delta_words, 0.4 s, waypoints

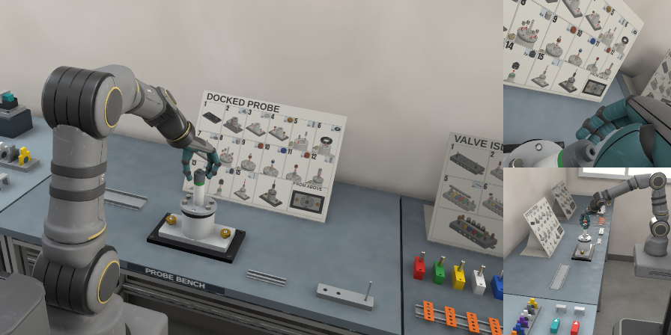R -72 555 949, 0 100 0, 87 0 49, 33, tips 13 16 104, 20 62 106, 5 62 105. Base. Camera 1592, 5 48 87, 100 -9 0

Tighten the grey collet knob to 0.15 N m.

R up 2 near 4 ccw 42 close 1t500500500i500500499m500500500 B500500500
